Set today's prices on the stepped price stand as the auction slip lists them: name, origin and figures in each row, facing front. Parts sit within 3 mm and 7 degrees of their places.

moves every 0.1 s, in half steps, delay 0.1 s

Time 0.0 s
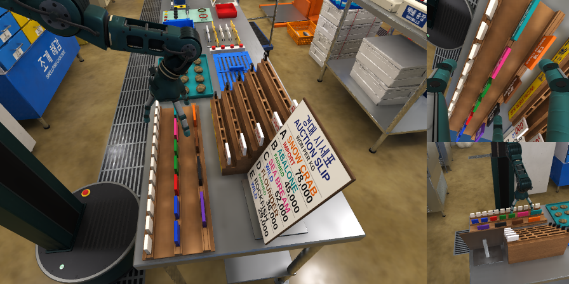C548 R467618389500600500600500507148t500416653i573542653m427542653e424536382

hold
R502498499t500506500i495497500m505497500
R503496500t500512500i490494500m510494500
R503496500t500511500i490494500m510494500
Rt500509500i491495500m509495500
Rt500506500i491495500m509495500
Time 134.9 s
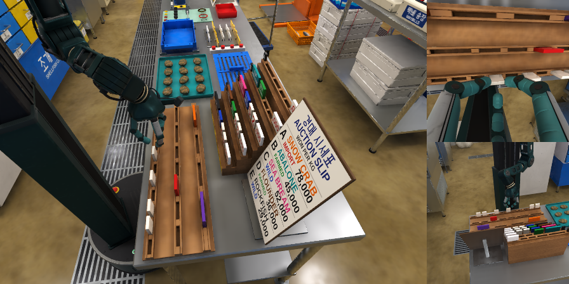C548 R452626370502599485459487410028t500478652i520511652m481511652e398564410

R496508495
hold
R500500500500500500500
R500500500
R500502500
R502514499
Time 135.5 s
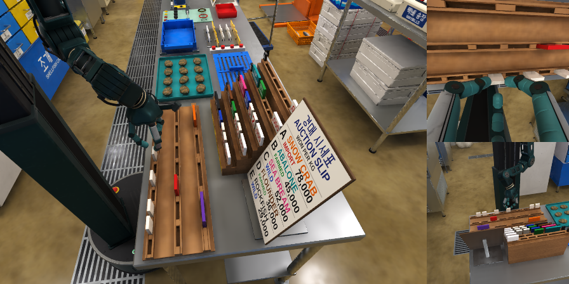C548 R452627369502599485459487410028t500478652i520511652m481511652e399564410

R502528499
R503536498
R504534495t500502500i498499500m502499500
R502522496t500504500i496498500m504498500
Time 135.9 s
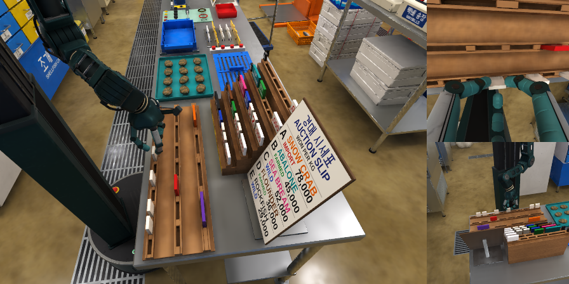C548 R452633369502599485459487410028t500478652i520511652m481511652e400564409

Ri496497500
R500502500t500504500i496497500m504498500
Rt500504500i496497500m504498500
Rt500504500i495497500m504498500
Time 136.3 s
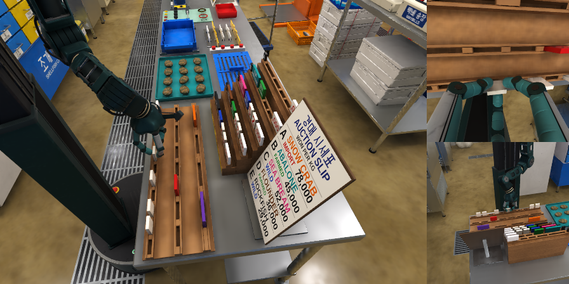C548 R453635368502599485459487410019t500482652i515509653m485509652e400564409

Rt500504500i495497500m504498500
Rt500504500i495497500m501500500
Rt500504500i494497499
Rt500499500i494496499
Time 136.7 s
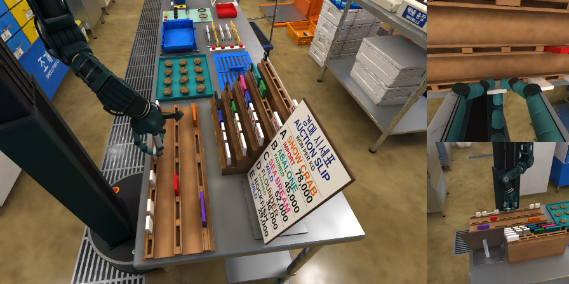C548 R453635368502599485459487410012t500487652i511506653m486508653e400564409

Ri494496499
Rt500503499i495497497m505497498
R498498501t500512495i487492491m515491492
R498490501t500518491i479488484m523487485
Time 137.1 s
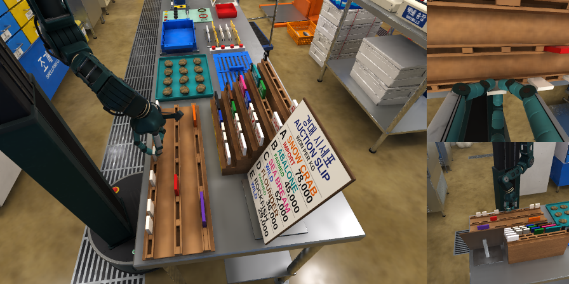C548 R453635368502599485459487410008t500488652i507504653m485508653e400564409

R498480501t500517490i477487482m526485482
R498482501
Rt500514492
Rm525486483
